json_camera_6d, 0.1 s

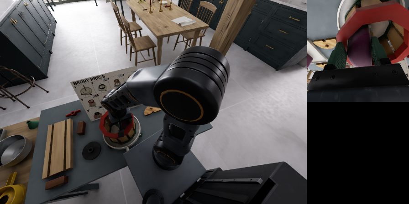R -155 102 601, 0 56 83, -92 33 -22, 54. Base. Camera 1522, 0 -57 -82
{"arm": {"position": [-0.155, 0.102, 0.601], "rotation": [0.403, 0.760, -0.510, -0.915, 0.335, -0.224], "gripper": 0.054}, "base": [0.000, 0.000, 0.000]}

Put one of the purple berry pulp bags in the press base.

{"arm": {"position": [-0.156, 0.105, 0.605], "rotation": [0.403, 0.762, -0.507, -0.915, 0.335, -0.224], "gripper": 0.044}, "base": [0.000, 0.000, 0.000]}
